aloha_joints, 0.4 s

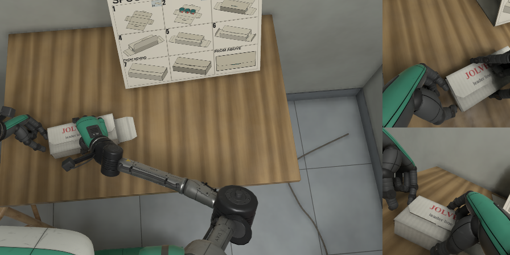R joints 49 33 -76 101 6 -40 80, 504 47 33, 15 43 -89, 94 21 26, 56, tips 14 -2 125, 15 93 127, 6 45 62, -10 43 56, -22 41 51. L joints 38 46 -42 95 69 -66 46, 488 145 43, -38 -54 -75, -89 1 45, 19, tips 15 -23 124, 15 -70 126, 6 -43 74, -10 -40 66, -21 -39 59. Torso joints 240. Base. Camera 63 -249 1241, 35 -2 -94, -7 -100 0
[0.659, 0.802, -0.733, 1.661, 1.206, -1.145, 0.801, 0.19, 0.015, -0.023, 0.124, 0.015, -0.070, 0.126, 0.006, -0.043, 0.074, -0.010, -0.040, 0.066, -0.021, -0.039, 0.059, 0.859, 0.577, -1.325, 1.767, 0.112, -0.697, 1.389, 0.58, 0.014, -0.002, 0.125, 0.015, 0.093, 0.127, 0.006, 0.045, 0.062, -0.010, 0.043, 0.056, -0.022, 0.041, 0.051, 0.240, 0.000, 0.000, 0.000]

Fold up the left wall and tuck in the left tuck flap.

[0.666, 0.786, -0.740, 1.656, 1.202, -1.146, 0.802, 0.20, 0.015, -0.023, 0.125, 0.016, -0.071, 0.126, 0.006, -0.043, 0.074, -0.010, -0.040, 0.066, -0.021, -0.039, 0.059, 0.851, 0.569, -1.325, 1.754, 0.096, -0.688, 1.394, 0.43, 0.019, 0.049, 0.119, 0.018, 0.050, 0.124, 0.006, 0.046, 0.062, -0.010, 0.043, 0.057, -0.021, 0.042, 0.051, 0.240, 0.000, 0.000, 0.000]
